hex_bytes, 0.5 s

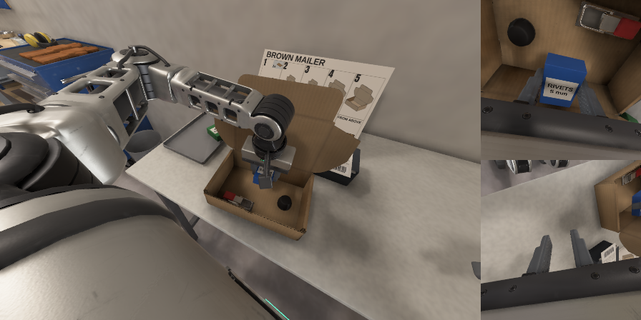R 352 274 23, -41 87 27, -73 -49 47, 30. L 70 359 273, 8 98 18, -92 0 39, 49. Base. Head 36 48. Camera 1286, 0 74 67, 100 0 0

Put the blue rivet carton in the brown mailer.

800800800800800800BA08677D29FA8027F2803A48800800800800800
